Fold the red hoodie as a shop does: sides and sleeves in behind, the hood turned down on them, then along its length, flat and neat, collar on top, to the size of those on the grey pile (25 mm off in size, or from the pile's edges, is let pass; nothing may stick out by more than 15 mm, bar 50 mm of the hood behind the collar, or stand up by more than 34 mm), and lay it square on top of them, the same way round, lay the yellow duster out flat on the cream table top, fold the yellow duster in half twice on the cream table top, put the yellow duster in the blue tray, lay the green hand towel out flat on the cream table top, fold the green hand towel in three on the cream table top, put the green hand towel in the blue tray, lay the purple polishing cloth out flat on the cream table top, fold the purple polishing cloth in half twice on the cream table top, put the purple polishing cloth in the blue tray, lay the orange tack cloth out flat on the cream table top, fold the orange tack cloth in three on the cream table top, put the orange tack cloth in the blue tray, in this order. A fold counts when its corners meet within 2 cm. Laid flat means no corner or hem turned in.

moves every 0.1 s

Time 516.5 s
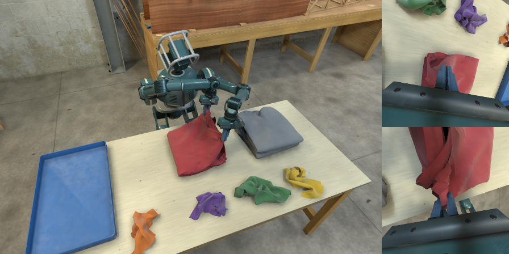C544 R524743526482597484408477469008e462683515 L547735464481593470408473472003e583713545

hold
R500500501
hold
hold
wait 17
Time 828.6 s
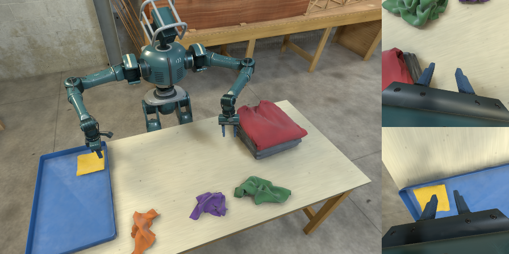C544 R379746448500600501533500405039e343680513 L557740474512595470403517517051e586675557

L508505479491488499509
L511510476490489500500
L514515474489490501500
L515517473488491502500e497511494
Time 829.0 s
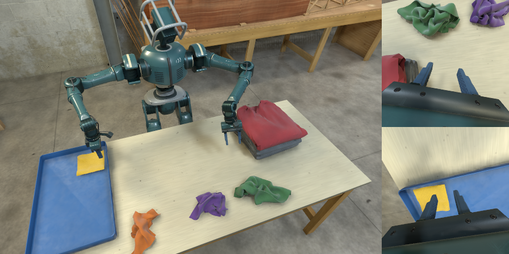C544 R379746448500600501533500405039e343680513 L563745464517589459402518498060e584679554

L515518474488491502500
L515517474488490502500
L515517473488490502500
L514517472487491502500
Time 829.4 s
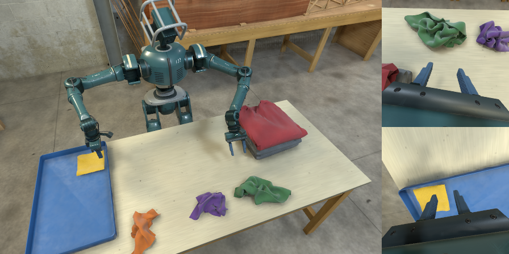C544 R379746448500600500533500405039e343681513 L570753452522581446403513480060e582686550

L513518473487491501500
L514518473488491501500
L514516476489491501500
L508509486493495501500
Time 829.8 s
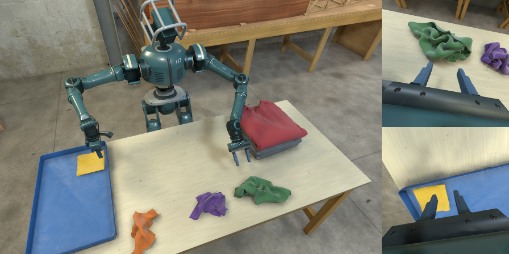C544 R379746448500600501533500405039e343681513 L575760441528572436406507466060e577694545

hold
R500500500
hold
L501502499500500500493
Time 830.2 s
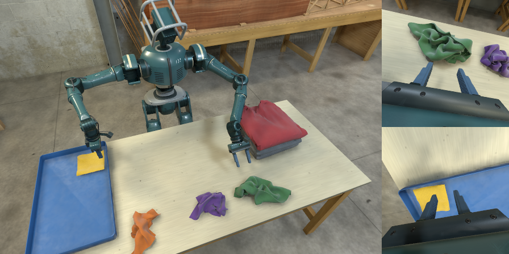C544 R379746448500600501533500405039e343681513 L576760441528571435406506466060e576695545

L500510492498500500500
L498518484496500501500e486511488
L497522481495501501500
L497521482495501501500
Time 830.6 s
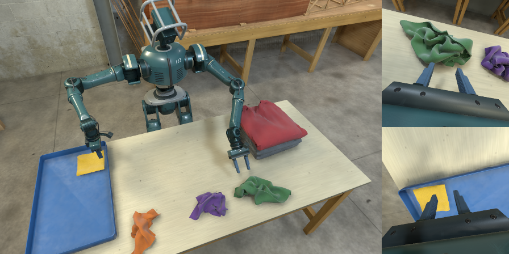C544 R379746448500600501533501405039e343681513 L575768434527568431406503466053e571700541

L498520482495501501500
L499519483496501501500
L499512490
L499503497499500500500
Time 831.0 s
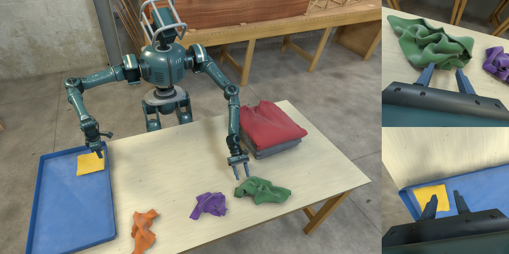C544 R379746448500600501533501405039e343681513 L575775428525565428405500467053e563706536

hold
hold
hold
R500501500 L500501500
R500505500e500503500 L501505500e501504500
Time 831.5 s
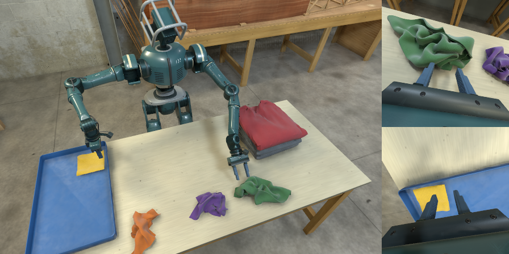C544 R379746448500600501533501405039e343681513 L575775428525564428406500467053e563707536

R500512500e500510500 L500512500e501512500
R500517499e500517501 L500517500e501517501
R500517500e500517501 L500517500e500516500
R500510500 L500511500
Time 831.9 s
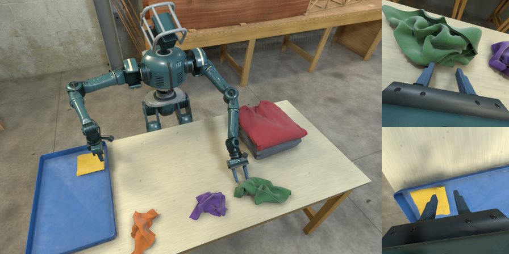C544 R379753448500600501533501405039e343687513 L575782428525565428405500467053e563713536

hold
hold
hold
hold
hold
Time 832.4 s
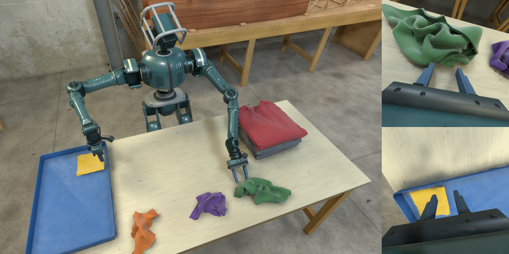C544 R379753448500600501533500405039e343687513 L575782428525564428406500467053e562714535

L501500499500500500503
L501500497500500500503
L501500495500500500495
L502500495
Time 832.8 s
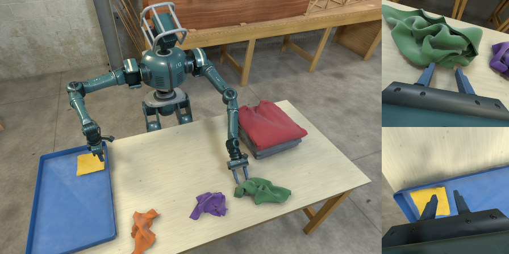C544 R379753448500600501533500405039e343687513 L575782427525564428406500467051e561714534

L502500495
L502501494
L502501494500501500500
L501501495
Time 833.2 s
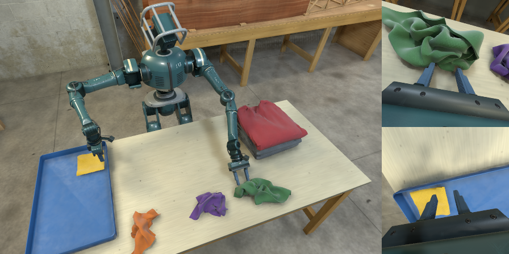C544 R379753448500600501533500405039e343687513 L576782424525565428405500468051e557714532

L501501495
L501501494
L501500494
hold
